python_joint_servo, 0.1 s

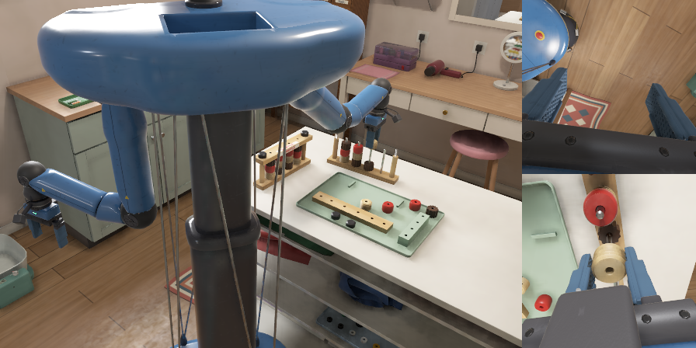R joints 53 45 54 0 -98 -93, 441 -695 938, 0 0 -100, 64 -77 0, 38. L joints 62 -9 118 0 -109 -102, 220 472 864, 0 0 -100, 64 77 0, 94. Torso joints 721. Base. Camera -1007 152 1768, 82 -23 -52, -26 -97 2
right.servo_j([0.925, 0.778, 0.939, -0.001, -1.717, -1.621])
right.gripper.move(0.038)
left.servo_j([1.074, -0.160, 2.055, 0.003, -1.896, -1.773])
left.gripper.move(0.094)
torso.move(0.721)
base.move(0.000, 0.000, 0.000)

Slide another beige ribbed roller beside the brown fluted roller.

right.servo_j([0.925, 0.778, 0.934, -0.001, -1.712, -1.621])
right.gripper.move(0.000)
